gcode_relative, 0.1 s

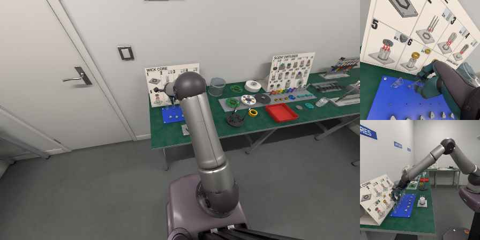R 709 91 866, 0 0 -100, 95 -30 0, 10, tips 15 33 124, 24 57 126, 6 59 125, -10 41 61, -21 40 55. Base. Head -9 52. Camera 18 143 1517, 61 -9 -79, -15 -99 0

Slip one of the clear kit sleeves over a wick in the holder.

G91 G1 X-2.1 Y-1.3 Z5.6 A0.0 B0.0 C4.2 S0.0
